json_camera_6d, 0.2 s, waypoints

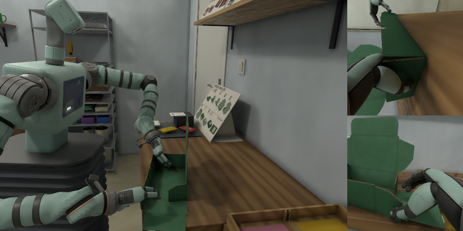R -80 247 713, 37 41 83, 91 -35 -22, 48, tips 12 9 105, 18 69 106, 4 70 105. L -19 200 977, 64 74 19, -8 -18 98, 5, tips 12 -32 104, 18 -49 105, 4 -52 105. Camera 1276, 2 -96 -27
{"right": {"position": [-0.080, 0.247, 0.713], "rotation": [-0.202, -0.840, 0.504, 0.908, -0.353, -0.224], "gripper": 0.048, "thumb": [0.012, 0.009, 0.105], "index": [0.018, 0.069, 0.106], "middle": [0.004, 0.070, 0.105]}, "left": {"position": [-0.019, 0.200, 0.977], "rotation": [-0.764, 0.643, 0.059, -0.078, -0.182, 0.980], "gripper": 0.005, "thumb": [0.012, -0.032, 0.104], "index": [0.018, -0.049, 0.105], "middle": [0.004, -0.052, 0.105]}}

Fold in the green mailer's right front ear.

{"right": {"position": [-0.065, 0.246, 0.707], "rotation": [-0.225, -0.823, 0.521, 0.884, -0.397, -0.246], "gripper": 0.048, "thumb": [0.013, 0.009, 0.105], "index": [0.018, 0.069, 0.106], "middle": [0.004, 0.070, 0.106]}, "left": {"position": [-0.018, 0.205, 0.980], "rotation": [-0.751, 0.657, 0.064, -0.076, -0.182, 0.980], "gripper": 0.000, "thumb": [0.014, -0.042, 0.101], "index": [0.017, -0.044, 0.103], "middle": [0.004, -0.049, 0.104]}}
